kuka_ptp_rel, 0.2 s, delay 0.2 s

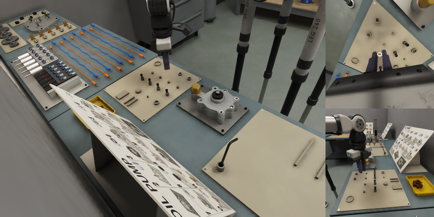R joints 76 94 -89 128 -87 89 -99, 611 -83 75, 0 -1 -100, 49 87 0, 14. Torso joints 587. Base. Camera 923 521 527, -28 -65 -71, -85 51 -13

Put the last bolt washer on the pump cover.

PTP_REL {A1 -4.11, A2 0.69, A3 0.61, A4 2.73, A5 0.86, A6 -0.27, A7 6.86}
GRIP(12.5)
